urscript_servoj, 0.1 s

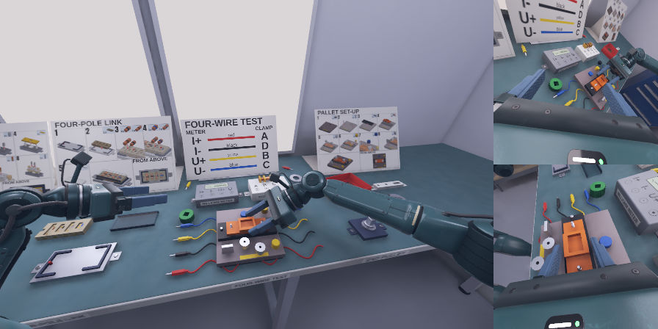R joints 75 24 -88 78 130 -56 107, 466 60 52, -25 78 -57, 95 31 0, 55. L joints -10 43 34 130 -94 69 -5, 415 311 164, 72 -56 -40, -48 -83 28, 110. Torso joints 247. Base. Camera 118 15 458, 85 14 -51, 17 -99 0
servoj([1.3156, 0.4157, -1.5384, 1.3693, 2.2684, -0.9769, 1.8715]) # right
rq_move(128) # right
servoj([-0.1749, 0.7537, 0.5995, 2.2684, -1.6333, 1.2062, -0.0856]) # left
rq_move(0) # left
set_torso([0.247])
set_base([0.000, 0.000, 0.0000])

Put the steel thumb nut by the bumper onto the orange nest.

servoj([1.3170, 0.4162, -1.5355, 1.3702, 2.2712, -0.9790, 1.8728]) # right
rq_move(127) # right
